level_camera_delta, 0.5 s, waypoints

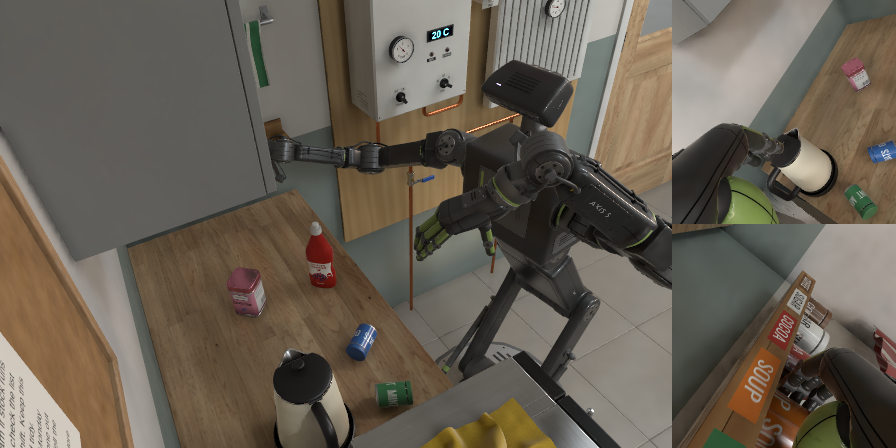R -424 820 1468, -53 4 85, -85 2 -53, 47, tips 15 13 124, 21 74 125, 5 75 125, -12 76 121, -28 71 109. L 151 616 679, -6 100 2, 99 7 -13, 96, tips 15 12 123, 21 -106 124, 4 -106 125, -13 -107 122, -28 -104 102. Base. Camera 2002, -6 62 78, 100 9 0

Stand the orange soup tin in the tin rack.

R499500500500500500506t500496500i500504500m500504500r500504500l500504500 L500500500 B500500500
